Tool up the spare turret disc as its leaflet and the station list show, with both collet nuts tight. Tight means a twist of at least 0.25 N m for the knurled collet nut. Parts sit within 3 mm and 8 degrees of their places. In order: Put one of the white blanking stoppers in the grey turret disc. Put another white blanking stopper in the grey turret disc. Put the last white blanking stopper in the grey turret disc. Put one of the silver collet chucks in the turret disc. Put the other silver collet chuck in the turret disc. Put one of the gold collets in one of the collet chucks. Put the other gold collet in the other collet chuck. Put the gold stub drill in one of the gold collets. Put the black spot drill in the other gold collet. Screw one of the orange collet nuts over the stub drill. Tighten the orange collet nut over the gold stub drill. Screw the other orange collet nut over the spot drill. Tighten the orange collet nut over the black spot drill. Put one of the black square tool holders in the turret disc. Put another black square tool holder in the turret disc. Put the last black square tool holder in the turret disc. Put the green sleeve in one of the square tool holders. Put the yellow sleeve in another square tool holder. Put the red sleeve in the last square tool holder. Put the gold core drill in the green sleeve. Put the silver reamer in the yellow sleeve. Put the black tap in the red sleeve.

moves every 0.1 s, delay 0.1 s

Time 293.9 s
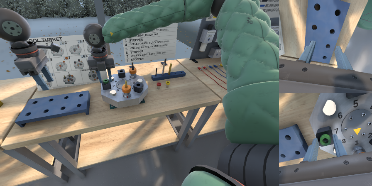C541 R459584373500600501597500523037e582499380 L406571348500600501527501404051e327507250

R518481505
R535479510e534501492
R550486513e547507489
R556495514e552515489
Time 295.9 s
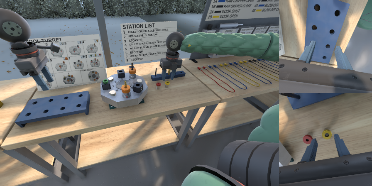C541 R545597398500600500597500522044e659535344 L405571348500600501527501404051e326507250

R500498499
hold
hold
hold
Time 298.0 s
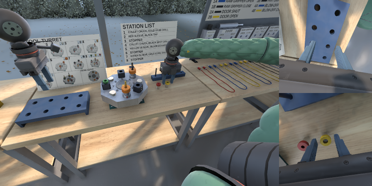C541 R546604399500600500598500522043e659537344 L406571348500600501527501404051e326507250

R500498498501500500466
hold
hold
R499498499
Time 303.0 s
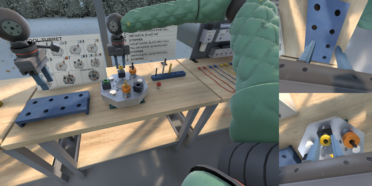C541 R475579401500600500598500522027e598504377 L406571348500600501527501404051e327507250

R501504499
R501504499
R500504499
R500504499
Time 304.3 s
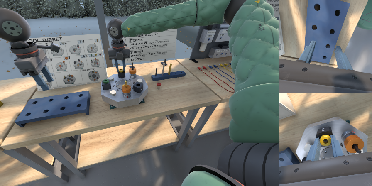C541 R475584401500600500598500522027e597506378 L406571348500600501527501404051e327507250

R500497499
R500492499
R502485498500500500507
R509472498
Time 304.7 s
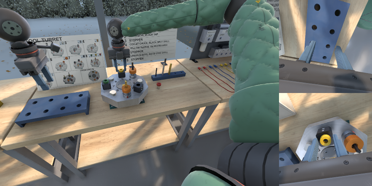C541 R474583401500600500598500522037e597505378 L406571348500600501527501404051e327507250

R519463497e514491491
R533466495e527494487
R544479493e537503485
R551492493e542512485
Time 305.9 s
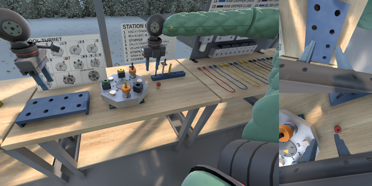C541 R522581396500600500597500522044e642519357 L406571348500600501527501404051e326507250

R521535496e512519494
R512529498
R505520498
R501509498
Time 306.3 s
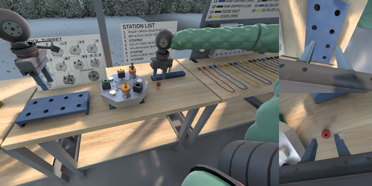C541 R531595395500600500598500522044e650527352 L406571348500600501527501404051e326507250

hold
hold
hold
hold
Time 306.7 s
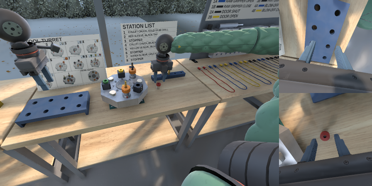C541 R532598394500600500598500522044e650529352 L406571348500600501527501404051e326507250

R499499499
R498498499
hold
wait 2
R500505498
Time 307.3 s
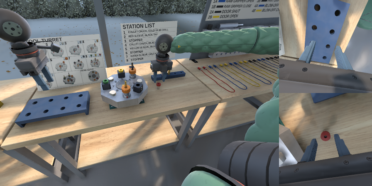C541 R531598394500600500598500522044e650528353 L406571348500600501527501404051e326507250

R500511498
R500513499
R500511499
R499507499
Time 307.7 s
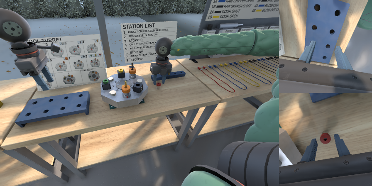C541 R531603394500600500598500522044e650530353 L406571348500600501527501404051e326507250

hold
hold
R500498499500499500460
R500499499500499500460
R500499499500500500460
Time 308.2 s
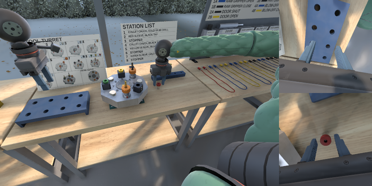C541 R531604394500600500597500523044e650530353 L406571348500600501527501404051e326507250

R500499499500501500470
hold
hold
hold
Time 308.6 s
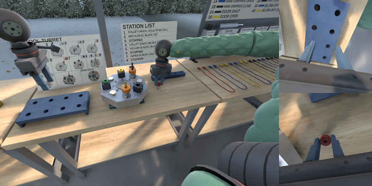C541 R531604395500600500597500522027e650530354 L406571348500600501527501404051e326507250

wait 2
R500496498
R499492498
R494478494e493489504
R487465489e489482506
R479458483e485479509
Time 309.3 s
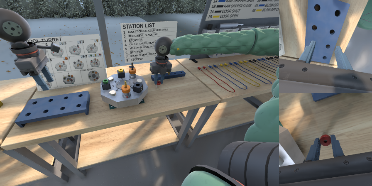C541 R530599393500600500598500522027e649529353 L406571348500600500527500404051e326507250

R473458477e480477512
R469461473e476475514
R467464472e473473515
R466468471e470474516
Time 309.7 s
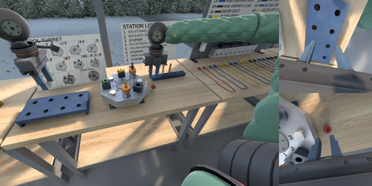C541 R519583384500600500597500522012e643520356 L406571348500600501527501404051e326507250

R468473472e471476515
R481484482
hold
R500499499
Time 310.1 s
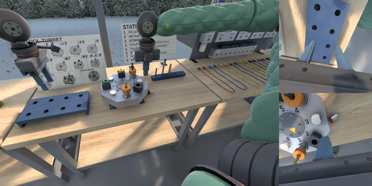C541 R510575376500600500598500522000e635511361 L406572348500600501527501404051e327507250

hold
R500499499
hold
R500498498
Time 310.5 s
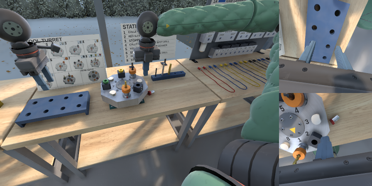C541 R509575376500600500597500522000e634511360 L406571348500600501527501404051e326507250

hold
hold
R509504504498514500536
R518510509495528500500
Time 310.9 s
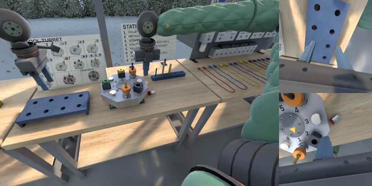C541 R510575376500600500598500521000e635511360 L406571348500600501527501404051e326507250

R526515514493536500500e517516492
R527518515493536501500e518516490
R525523514494536501500e520520490
R519529510494536502500e517522492
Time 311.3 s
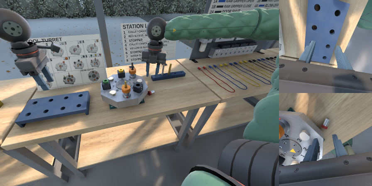C541 R520582382497600491596500471036e642517356 L406571348500600501527501404051e326507250

R509533504494535503500e512519495
R501537500495535504500e507517498
R495536496497528503500e502518503
R493534494498521502500e500522506
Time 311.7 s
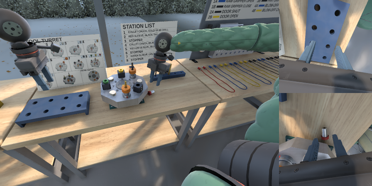C541 R523597384487598487571500429036e649525353 L406571348500600501527501404051e326507250

R493528495499511502500
R495522496
R497515497
R499511498
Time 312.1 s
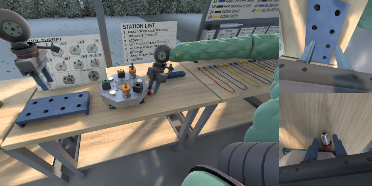C541 R521608382483598487560500420036e649532354 L406571348500600501527501404051e326507250

R500507499
R500503499500500500464
hold
hold
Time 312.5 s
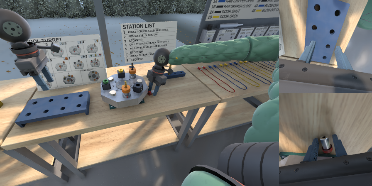C541 R521611382483598487560500420033e649533355 L406571348500600501527501404051e326507250

hold
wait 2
R508489504500501500500
R518481509500502500500
R532480510500504500500
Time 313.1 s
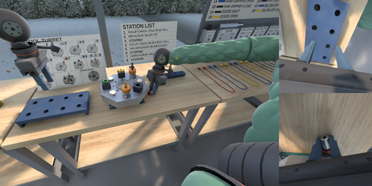C541 R521610383483598487560500420019e650534354 L406572348500600501527501404051e326507250

R540487506500504499500
R545493505500504499500e527515471
R545496504500504500500e526515469
R545498504500503500500e526519468
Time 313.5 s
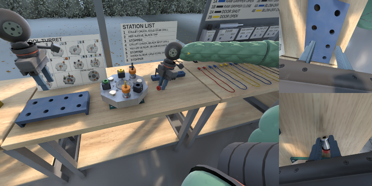C541 R537605387483598488556500417019e661540342 L406571348500600501527501404051e326507250

R545500503500503500500
R543503503500504499500
R540506503500504499500
R526511501500503499500
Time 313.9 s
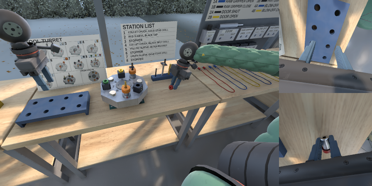C541 R555606389481598489551500414019e672549327 L405572348500600501527501404051e326507250

R511514500
R501510499
R500504499
hold
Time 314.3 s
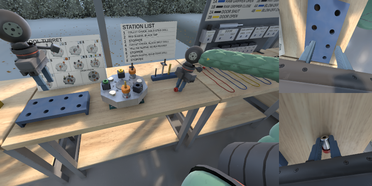C541 R562611390482598489549500413019e675553322 L405572348500600501527501404051e325507250

hold
hold
hold
hold
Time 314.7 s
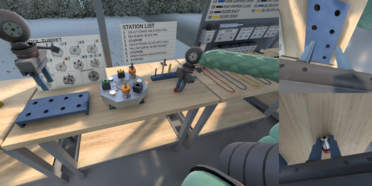C541 R562611389482598490549500413019e675553322 L405572348500600501527501404051e325507250

R499498499500501500525
hold
hold
R500496499
R500488499
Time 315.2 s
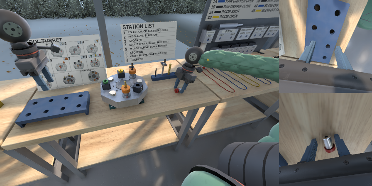C541 R562611389482598490548500412044e675553322 L405572348500600501527501404051e326507250

R500479499501500499500
R501478500505500492500
R503482501509500484500
R503482501513499476500
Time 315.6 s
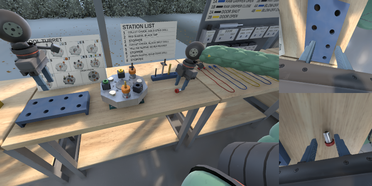C541 R563605390489599494548500412044e675552323 L405572348500600501527501404051e325507250

R501481500516500471500e476472536
R496486497518500468500
R492492495518500468500
R490498493516500469500
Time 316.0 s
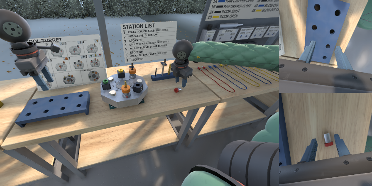C541 R563599390528595516548501412044e667543335 L405572348500600500527500404051e326507250

R490499494514500473500e454469549
R492500495511500479500
R495499495508500485500
hold
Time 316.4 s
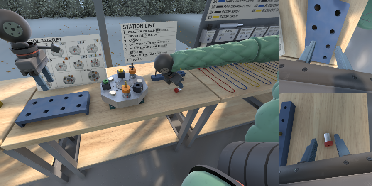C541 R559599388558575532548500412044e651531352 L406572348500600500527500404051e326507250

R499498498502500498500
hold
hold
R498510497499499500500
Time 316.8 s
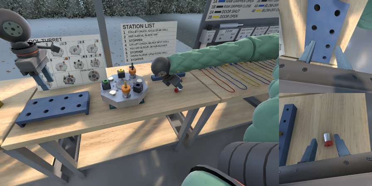C541 R559599387560572534548501412044e647530356 L406571348500600501527501404051e326507250

R497521496
R496526495500498499500
R497521496e488502511
R498512497500499500500
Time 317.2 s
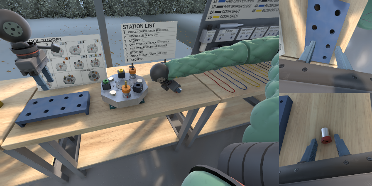C541 R558608386560572535550500413044e646532358 L406572348500600501527501404051e326507250

hold
hold
R500498498500500500460
R499498499500500500460
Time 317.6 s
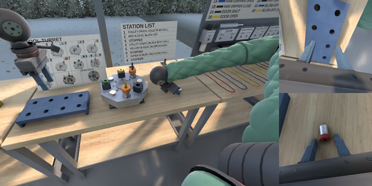C541 R558610386560572535550500414044e644532359 L406571348500600501527501404051e326507250

R499498499500500500460
R500498499500500500460
R500498499500500500473
hold
hold
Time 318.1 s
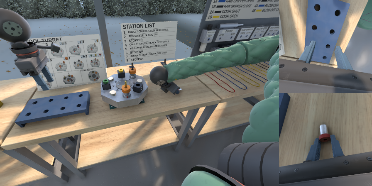C541 R558610386560572535550500414027e644532359 L406571348500600501527501404051e326507250

hold
hold
hold
R500498498
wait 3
R500477499
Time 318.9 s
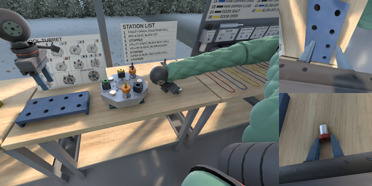C541 R558610386560572535550500414027e645532359 L406571348500600501527501404051e326507250

R499455499
R493442497e499476496
R485445495498499499500e486465504
R473450492489494497500e472458512
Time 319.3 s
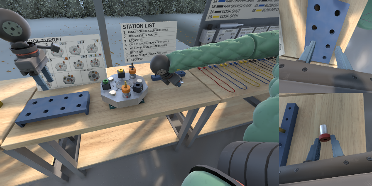C541 R556593385559573535551500414027e646528356 L406571348500600501527501404051e326507250

R464457489479489495500e464458517
R460468487471484495500e460467520
R461475487467481496500e460466517
R464482487465480498500e462468514
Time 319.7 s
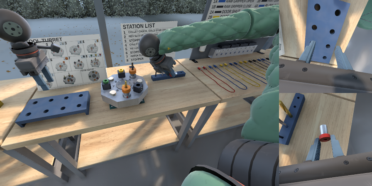C541 R542578381559578522564472428027e635512361 L406572348500600500527500404051e326507250

R465484486464479500500e464476514
R466487486465478502500e468491516
R467490488466478504500e471501518
R468492488467478506500e471494514
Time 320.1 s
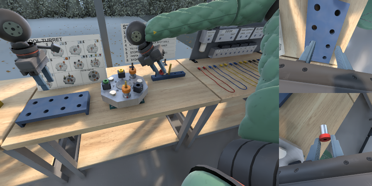C541 R528572376556583499579446472027e622502365 L406571348500600501527501404051e326507250

R468493488467478509500e471492512 L500499499
R468493488467478511500e474500514
R469495488468478513500e477513517
R469497489469478515500e478520519
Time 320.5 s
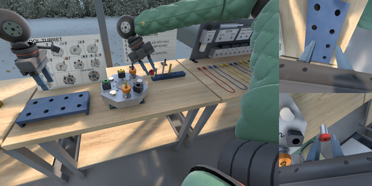C541 R515569371550584477586455523027e613500370 L406572348500600501527501404051e326507250

R470499489470478516500e479523519
R473503490473480516500e481526519
R478507491478484515500e484526516
R487510494486490510500
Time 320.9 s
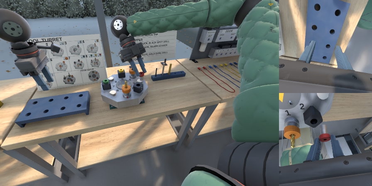C541 R504570367542580457580490559027e606508376 L406572348500600501527501404051e327507250

R496511497
R500508498
hold
R500499499
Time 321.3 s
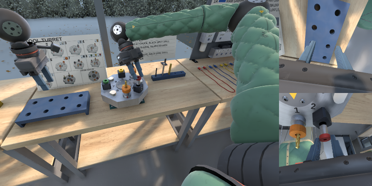C541 R501574366540579453577500564027e604513378 L406571348500600501527501404051e326507250

hold
hold
hold
hold
R501499499
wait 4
R500500499
R500501499
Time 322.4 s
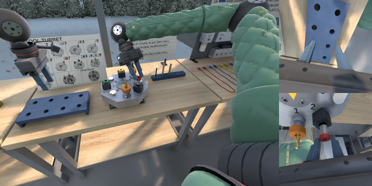C541 R502574366540579453577500564027e604513378 L406571348500600501527501404051e326507250

R500503499
R500504499
R500504499
R501503499
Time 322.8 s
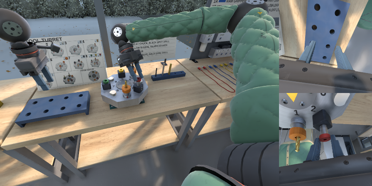C541 R501576366540579453577500564027e604514379 L406571348500600501527501404051e326507250

R501504499
R501504499
R500504499e494502503
R500504499e495501503
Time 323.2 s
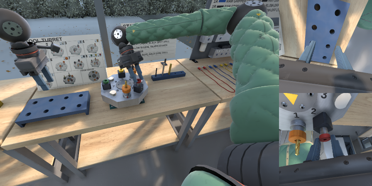C541 R502578366539579453577500564027e604515379 L406571348500600501527501404051e326507250

R500504499
R501504499
R501504499
R501504499
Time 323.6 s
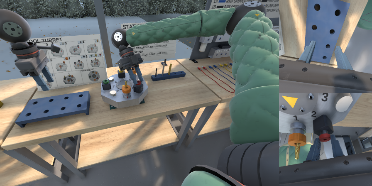C541 R502581366539579453577500564027e604516379 L406572348500600501527501404051e326507250

R501504499
R500504499
R501504499
R501503499
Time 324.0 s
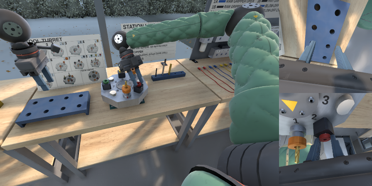C541 R502583366540579453577500564027e604517380 L406572348500600501527501404051e326507250

R500498499
R501498499
hold
hold
hold
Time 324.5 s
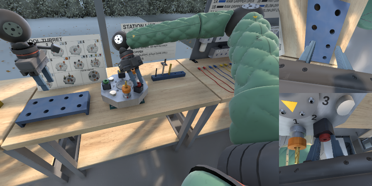C541 R502583366539579453577500564027e604517380 L406572348500600501527501404051e327507250

hold
R501498499500500500510
R501497499
hold
R501496499
R500492499
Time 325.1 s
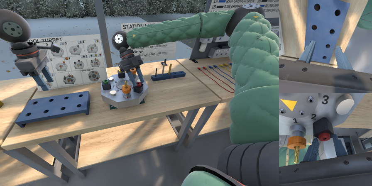C541 R502583366539579453577500564037e604517380 L406572348500600501527501404051e326507250

R502486502500501500493
R511478512503502502500
R521475523506504505500e527495487
R531479533509506507500e537501483
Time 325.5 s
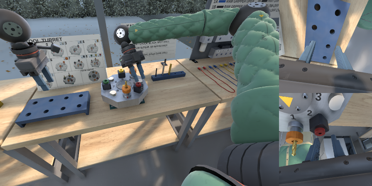C541 R505576370537581454578500562030e607516378 L406572348500600501527500404051e327507250

R536488538510507507500e539507482
R538495542511507507500e541512481
R537498543512507507500e535512482
R537499542512507507500e534515482
